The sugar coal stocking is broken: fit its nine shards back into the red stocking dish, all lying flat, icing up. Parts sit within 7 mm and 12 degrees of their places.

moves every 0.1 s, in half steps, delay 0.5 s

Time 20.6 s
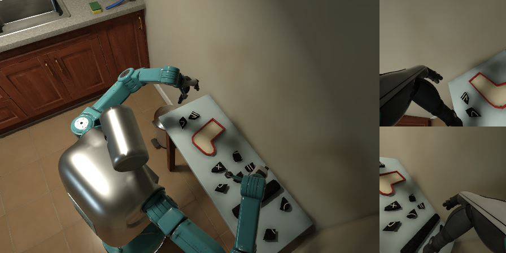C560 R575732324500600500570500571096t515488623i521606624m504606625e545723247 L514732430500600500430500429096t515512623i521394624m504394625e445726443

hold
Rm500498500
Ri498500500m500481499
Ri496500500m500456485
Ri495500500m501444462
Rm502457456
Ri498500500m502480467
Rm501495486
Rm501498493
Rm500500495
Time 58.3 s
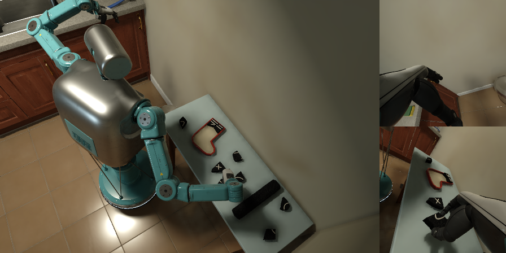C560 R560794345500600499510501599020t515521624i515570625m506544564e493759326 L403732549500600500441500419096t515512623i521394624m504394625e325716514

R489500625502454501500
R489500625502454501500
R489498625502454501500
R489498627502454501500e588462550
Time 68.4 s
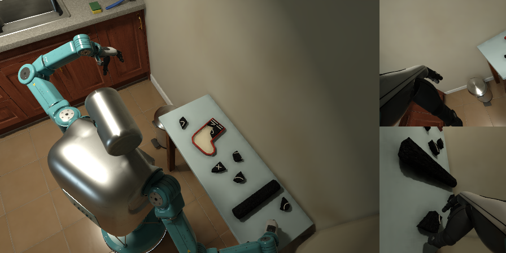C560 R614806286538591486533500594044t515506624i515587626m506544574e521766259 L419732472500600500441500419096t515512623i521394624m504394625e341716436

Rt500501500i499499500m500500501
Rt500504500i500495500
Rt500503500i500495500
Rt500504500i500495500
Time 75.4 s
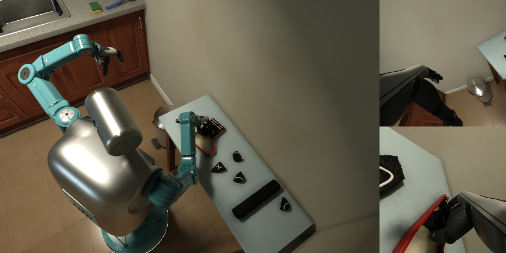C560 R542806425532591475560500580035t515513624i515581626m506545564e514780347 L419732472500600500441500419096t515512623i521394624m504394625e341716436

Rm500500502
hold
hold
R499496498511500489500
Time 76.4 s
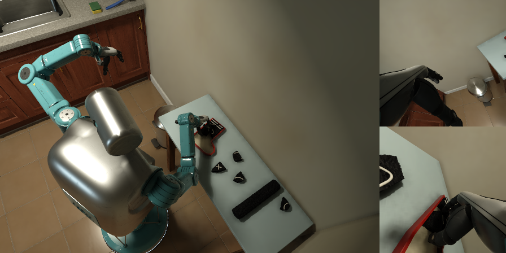C560 R542806425537591480560493579041t515508624i515585626m506544574e514781346 L419732472500600500441500419096t515512623i521394624m504394625e341716436

R514500518
R516500519
R514500518
R509500513
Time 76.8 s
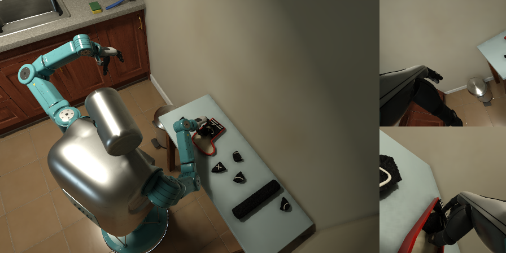C560 R543805426546588493559476577041t515508624i515585626m506544574e516784339 L419732472500600500441500419096t515512623i521394624m504394625e341716436

R506500510
hold
hold
R500500500
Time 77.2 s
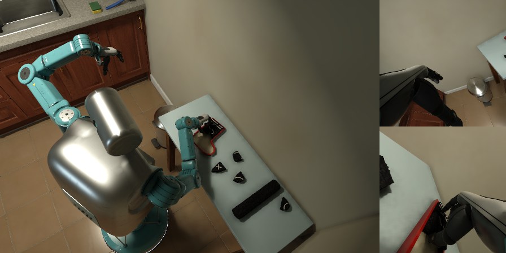C560 R546805430546589493559476577042t515508624i515585626m506544574e517782342 L419732472500600500441500419096t515512623i521394624m504394625e341716436

hold
R500498500
R500482500
R498464499t500503500i500498500
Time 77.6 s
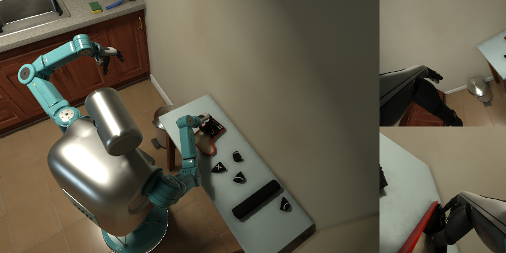C560 R547805431546589493559476577042t515508624i515585626m506544574e517781344 L419732472500600500441500419096t515512623i521394624m504394625e341716436

R489448503501502504500i500497500e508488517
R476442506501506511500t500508500i500493500m500500498
R454454510503510519500t501512499i501488499m500500497
R432476515505514528500t500499500i500501500m500499500
R412488518509518536500m500500502e467484539
R404498520511522538500m500500502e482478535
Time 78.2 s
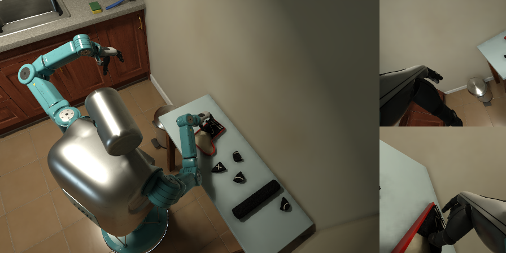C560 R546800431546589493559476577040t515509624i515585626m506544574e518780345 L419732472500600500441500419096t515512623i521394624m504394625e341716436

R409508517511520536500e493480527
R420520514510516532500t500499500e498488516
R443532512508512523500e500496506
R465540507505508514500e504500499
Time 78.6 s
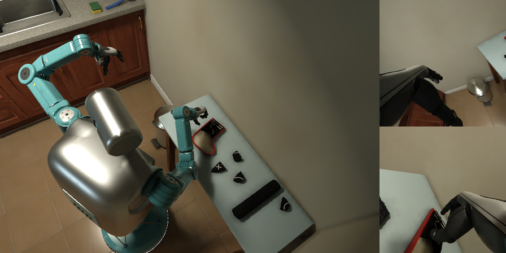C560 R534793434530595493569484571030t516516624i515578625m506543573e514778352 L419732472500600500441500419096t515512623i521394624m504394625e341716436

R485532502502504507500e510500494
R496518501e512498495
R500508500e511498499
Re511496499
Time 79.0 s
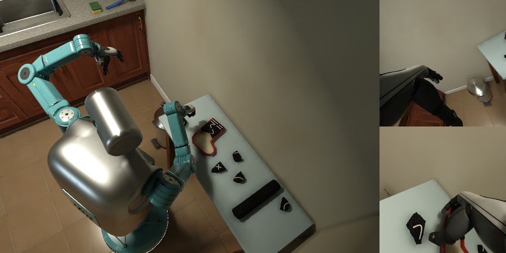C560 R515795438505600499580497560038t515510624i515583626m506544574e511774357 L419732472500600500441500419096t515512623i521394624m504394625e341716436

hold
R500500500
hold
hold
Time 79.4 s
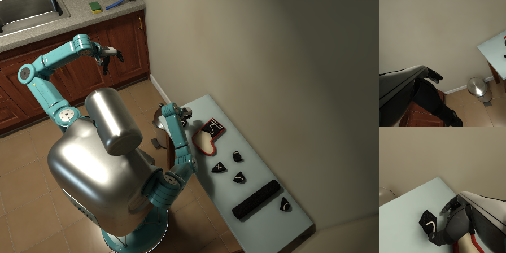C560 R511801438501600500582499558038t515510624i515583626m506544574e513774357 L419732472500600500441500419096t515512623i521394624m504394625e341716436

R498508506e503496503
R497516512e507492506
R499524512e509492506
R499526510t500503500i500498500e503496503
R500524506499500502500
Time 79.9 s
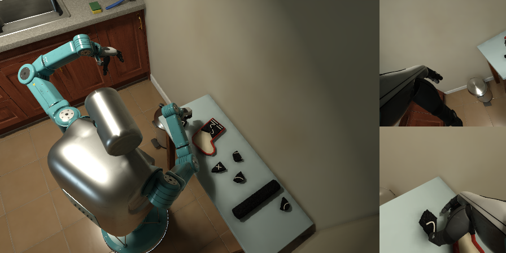C560 R511801438501600500581499558038t515510624i515583626m506544574e514773357 L419732472500600500441500419096t515512623i521394624m504394625e341716436

R499520502t500507500i500494500m500500498
R498512499t500503500i500497500m500499500
Rt500504500i500495500m500500499
Rt500499500i500500499m500500501
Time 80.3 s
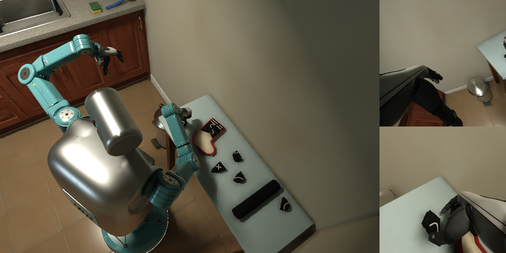C560 R511804440501600500581499558038t515510624i515583626m506544574e515772358 L419732472500600500441500419096t515512623i521394624m504394625e341716436

Rt500501500i500497500
Rt500504500i500495500
Ri500496500
Rt500505500i500495500
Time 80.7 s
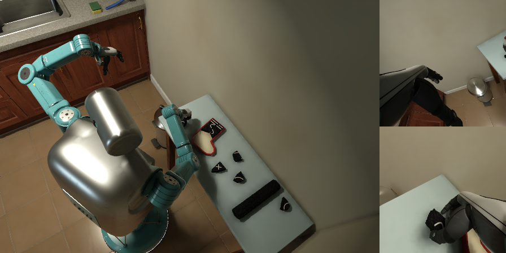C560 R511809441500600500582500558031t515515624i515579626m506543573e514773358 L419732472500600500441500419096t515512623i521394624m504394625e341716436

Rt500504500i500495500
Rt500499500i500498500
Rt500504499i500496499
Rt500509498i501491498m500500497
Rt501514497i502488497
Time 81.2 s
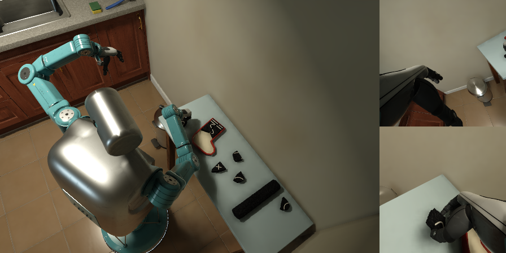C560 R511809441500600500581500558025t515518624i515574625m506543574e514773358 L419732472500600500441500419096t515512623i521394624m504394625e341716436

Rm500500497
Rt501513498i501487498m500500497
Rm500500497
Rm500500497
R500498500i501487497m500500497
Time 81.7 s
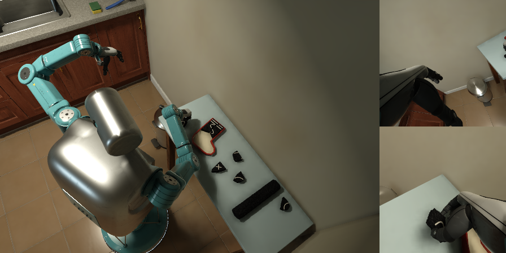C560 R511808441500600500581500558022t515520624i515572625m506543574e514773358 L419732472500600500441500419096t515512623i521394624m504394625e341716436

R500488500
R500472500m500500497
R500454500
R500442500500498500500i502488497m500500497e519476513
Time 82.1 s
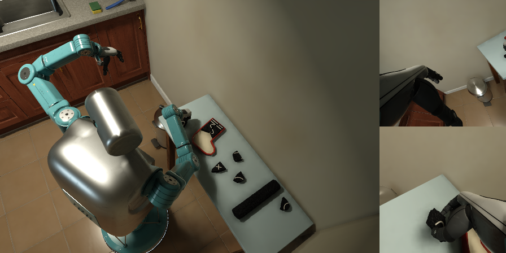C560 R511809441500600500581500558021t515521624i515571626m506544569e514773358 L419732472500600500441500419096t515512623i521394624m504394625e341716436

R505442497500492500500e535470509
R510450492500482500500e542478499
R521470485500466500500m500501499e550494476
R528486479500450500500e562502454
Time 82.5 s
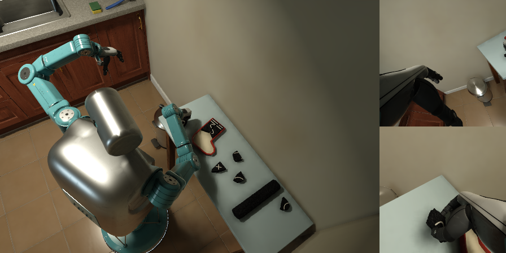C560 R511806441500600500581500558021t515521624i515571625m506544566e515772358 L419732472500600500441500419096t515512623i521394624m504394625e341716436

R535496470500434500500e567506437
R540500467499426502500e565502428
R542500468499422502500
R542500468500422500500
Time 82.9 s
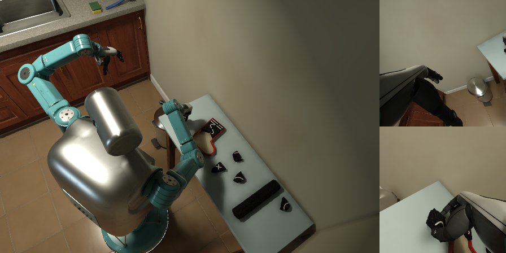C560 R512794440500600500577500563021t515521624i516571625m506544563e521767359 L419732472500600500441500419096t515512623i521394624m504394625e341716436

R544500466500422500500
R544500466499422502500
R544500468499422502500
R542500468499424502500
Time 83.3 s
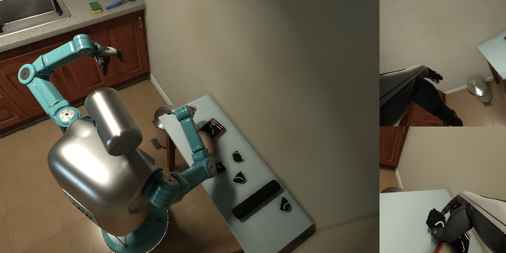C560 R519792434500600500542500591022t515521624i516571625m506545563e534768347 L419732472500600500441500419096t515512623i521394624m504394625e341716436

R539506471499430502500
R533514476500440500500
R524526481500456500500
R513530489500472500500
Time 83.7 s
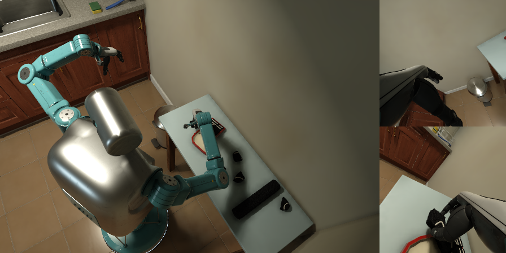C560 R528792427501600500485500599022t515521624i516571625m506545563e546763335 L419732472500600500441500419096t515512623i521394624m504394625e341716436

R505524495
R502514499498496499500
R500506500
R500502500
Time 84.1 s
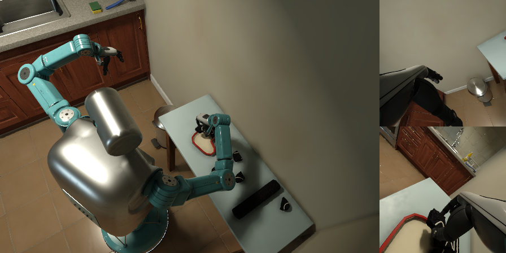C560 R536794421500600500439500579022t515521624i516571625m506545563e550758334 L419732472500600500441500419096t515512623i521394624m504394625e341716436

R500502500
hold
hold
hold
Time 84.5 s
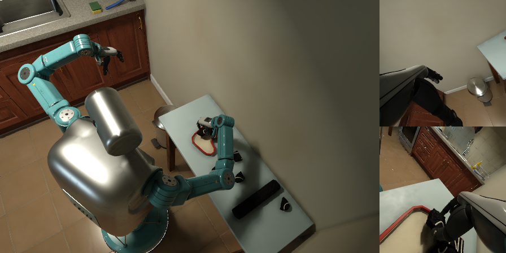C560 R538799419500600500429500571022t515521624i516571625m506545563e550758335 L419732472500600500441500419096t515512623i521394624m504394625e341716436

R497506503
R495512505
R497520503
R499524502
